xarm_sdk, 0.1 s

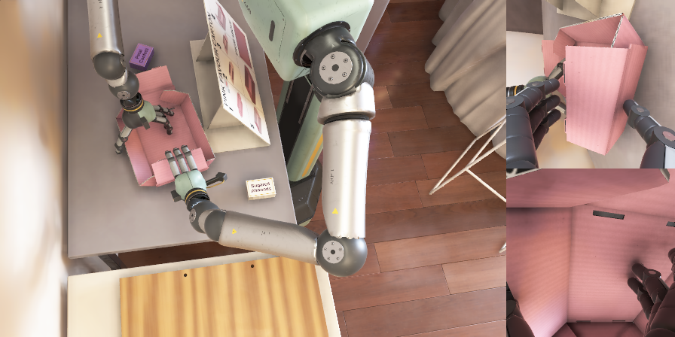R 437 -54 16, -8 18 -98, -99 -15 5, 126, tips 0 -96 131, 23 96 133, 0 62 146, -23 58 147. L 398 108 88, -6 -85 -53, 3 53 -85, 82, tips 0 52 145, 23 -48 147, 0 -48 147, -23 -48 147. Base. Camera 534 605 1285, -24 -31 -92, -89 45 8
right.set_servo_cartesian([437.1, -53.7, 16.5, 177.0, 11.1, -81.9])
right.set_gripper_position(850)
right.move_thumb(0.0, -95.6, 130.5)
right.move_index(23.0, 95.6, 133.5)
right.move_middle(0.0, 61.6, 146.0)
right.move_ring(-23.0, 57.8, 147.2)
left.set_servo_cartesian([397.8, 108.3, 88.1, -121.8, -0.1, 176.2])
left.set_gripper_position(554)
left.move_thumb(0.0, 52.2, 145.1)
left.move_index(23.0, -47.7, 146.7)
left.move_middle(0.0, -47.8, 146.8)
left.move_ring(-23.0, -47.6, 146.5)
base.move(0.0, 0.0, 0.0)

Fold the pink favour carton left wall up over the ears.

right.set_servo_cartesian([435.1, -53.4, 13.9, 176.9, 11.2, -81.8])
right.set_gripper_position(841)
right.move_thumb(0.0, -93.9, 132.2)
right.move_index(23.0, 95.4, 133.6)
right.move_middle(0.0, 58.8, 147.0)
right.move_ring(-23.0, 57.5, 147.2)
left.set_servo_cartesian([398.2, 84.2, 90.6, -127.6, 0.4, 176.1])
left.set_gripper_position(453)
left.move_thumb(0.0, 47.2, 145.2)
left.move_index(23.0, -48.2, 146.7)
left.move_middle(0.0, -48.3, 146.8)
left.move_ring(-23.0, -47.9, 146.5)
